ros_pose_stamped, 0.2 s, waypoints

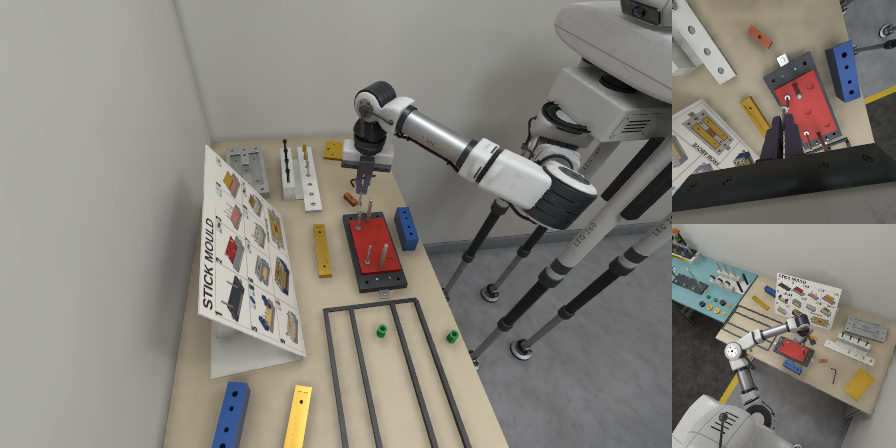R 728 9 1032, 1 0 -100, -96 27 -1, 5. Base. Camera 924 589 1564, -15 -65 -74, -98 17 5
pose: {position: {x: 0.7280, y: 0.0094, z: 1.0315}, orientation: {x: -0.603, y: 0.798, z: -0.002, w: 0.002}}
gripper: {position: 0.0047}
base: {forward: 0.0000, left: 0.0000, turn_left: 0.000}

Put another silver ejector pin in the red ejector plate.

pose: {position: {x: 0.7043, y: 0.0585, z: 1.0151}, orientation: {x: -0.603, y: 0.798, z: 0.000, w: 0.000}}
gripper: {position: 0.0005}
base: {forward: -0.0001, left: -0.0002, turn_left: 0.000}
